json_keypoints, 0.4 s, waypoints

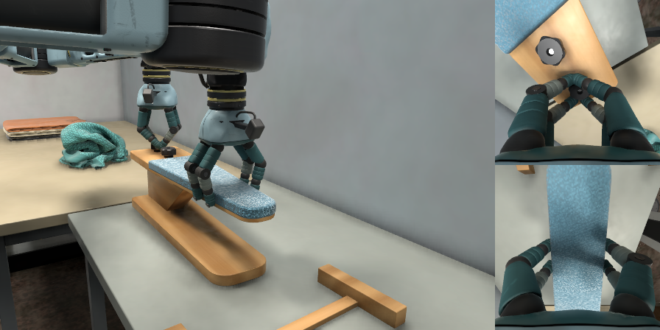R 453 30 912, 0 0 -100, -97 -23 0, 62, tips 18 -38 131, 19 40 131, -19 43 131, -19 -42 131. L 389 337 934, 0 0 -100, -93 36 0, 0, tips 21 -1 126, 19 -9 130, -19 -6 129, -19 12 131. Base. Camera 269 -561 1115, 34 91 -25, 94 -34 1
{"right": {"points": [452.9, 29.3, 1031.9, 493.5, 38.9, 912.1, 413.4, 20.1, 911.7], "thumb": [18.4, -38.4, 131.4], "index": [18.6, 40.1, 131.4], "middle": [-18.6, 42.9, 131.4], "ring": [-18.6, -42.2, 131.1]}, "left": {"points": [389.6, 336.8, 1054.2, 379.9, 340.4, 934.2, 398.6, 333.1, 934.1], "thumb": [20.9, -1.3, 125.5], "index": [18.6, -8.9, 130.4], "middle": [-18.6, -6.2, 128.9], "ring": [-18.6, 11.5, 130.8]}, "base": [0.0, 0.0, 0.000]}

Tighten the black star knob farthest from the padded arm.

{"right": {"points": [452.5, 28.9, 1031.5, 485.8, 36.7, 911.6, 420.0, 21.6, 911.4], "thumb": [18.5, -18.0, 128.8], "index": [18.6, 3.5, 121.5], "middle": [-18.6, 3.1, 121.5], "ring": [-18.6, -2.2, 120.1]}, "left": {"points": [387.9, 337.8, 1066.1, 358.5, 343.8, 946.0, 417.6, 330.9, 946.1], "thumb": [18.1, 32.7, 130.8], "index": [18.6, -25.2, 131.0], "middle": [-18.6, -25.3, 131.1], "ring": [-18.6, 27.1, 130.3]}, "base": [0.0, -0.1, 0.000]}
